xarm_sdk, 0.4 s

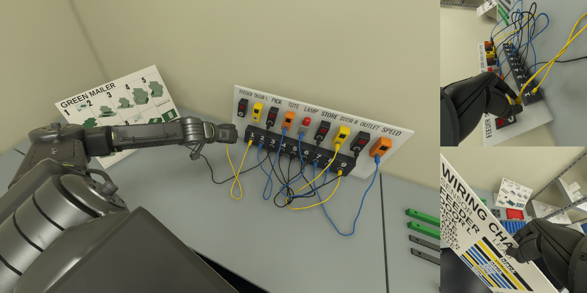R 288 -726 1403, -16 11 -98, 83 -52 -19, 0, tips 13 33 104, 18 43 105, 3 43 104, -10 40 102, -23 42 91. L 528 320 1028, 65 36 -68, -48 88 1, 3, tips 12 -27 104, 14 -48 106, 6 -38 52, -9 -35 47, -18 -35 43. Base. Head 37 49. Camera 114 46 1540, 52 40 -75, 60 -80 0
right.set_servo_cartesian([288.1, -725.7, 1403.3, -168.9, -0.4, 58.0])
right.set_gripper_position(0)
right.move_thumb(12.7, 33.5, 103.7)
right.move_index(17.9, 43.5, 105.0)
right.move_middle(2.8, 42.8, 103.8)
right.move_ring(-9.7, 40.3, 102.5)
right.move_little(-22.7, 42.0, 90.9)
left.set_servo_cartesian([527.7, 319.7, 1028.3, 179.3, 47.5, -152.0])
left.set_gripper_position(31)
left.move_thumb(12.2, -27.4, 104.5)
left.move_index(13.8, -48.0, 106.0)
left.move_middle(5.7, -37.9, 52.5)
left.move_ring(-8.7, -35.4, 46.9)
left.move_little(-18.2, -34.9, 43.0)
base.move(0.0, 0.0, 0.0)
head.move(37.2, 48.7)

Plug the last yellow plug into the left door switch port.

right.set_servo_cartesian([288.0, -725.3, 1404.2, -168.9, -0.4, 58.0])
right.move_thumb(13.7, 63.6, 86.6)
right.move_index(15.3, 21.5, 92.0)
right.move_middle(3.7, 38.2, 101.3)
right.move_ring(-8.7, 33.4, 99.1)
right.move_little(-22.6, 41.9, 90.9)
left.set_servo_cartesian([600.6, 284.9, 1047.3, 180.0, 47.4, -168.3])
left.set_gripper_position(0)
left.move_thumb(13.6, -43.0, 99.1)
left.move_index(16.3, -31.7, 99.4)
left.move_middle(5.7, -37.9, 52.4)
left.move_ring(-8.9, -35.6, 46.5)
left.move_little(-17.8, -34.9, 43.2)
base.move(0.0, 0.1, 0.0)
